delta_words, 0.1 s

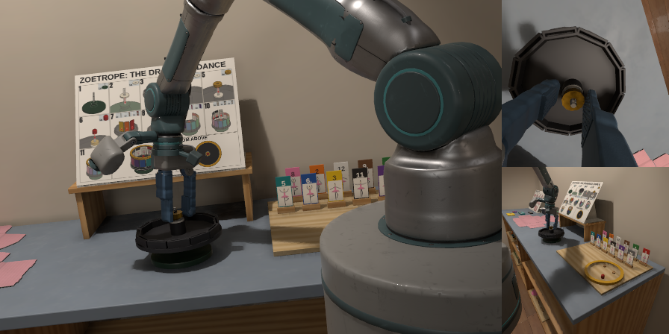R -218 370 1171, -11 99 -10, -73 -15 -66, 38. Base. Camera 1213, -3 23 97, 99 11 0

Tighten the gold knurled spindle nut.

R right 8 near 5 tipnear 1 ccw 29 B500500500
